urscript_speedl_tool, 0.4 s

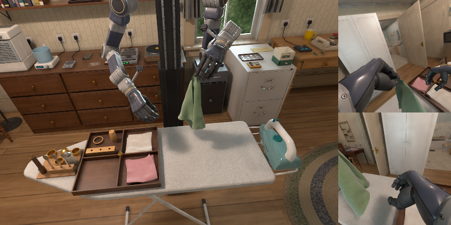R -88 576 694, 68 73 -5, 8 -14 -99, 28, tips 15 25 124, 21 68 125, 4 68 125, -12 69 122, -28 71 109. L 96 399 710, -52 81 -28, 24 46 86, 0, tips 14 -41 125, 22 -48 125, 4 -48 126, -13 -47 122, -28 -49 109. Base. Camera 1649, -3 64 77, 100 5 0

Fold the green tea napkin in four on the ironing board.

speedl(in_tool([-0.011, -0.008, 0.000, 0.00, 0.06, 0.01]), a=5) # right
rq_move(181) # right
set_thumb([0.000, 0.000, 0.000]) # right
set_index([0.000, 0.000, 0.000]) # right
set_middle([0.000, 0.000, 0.000]) # right
set_ring([0.000, 0.000, 0.000]) # right
set_little([0.000, 0.000, 0.000]) # right
speedl(in_tool([0.014, 0.004, 0.006, -0.15, 0.09, 0.38]), a=5) # left
rq_move(255) # left
set_thumb([0.000, 0.000, 0.000]) # left
set_index([0.000, 0.000, 0.000]) # left
set_middle([0.000, 0.000, 0.000]) # left
set_ring([0.000, 0.000, 0.000]) # left
set_little([0.000, 0.000, 0.000]) # left
set_base([0.000, 0.000, 0.000])
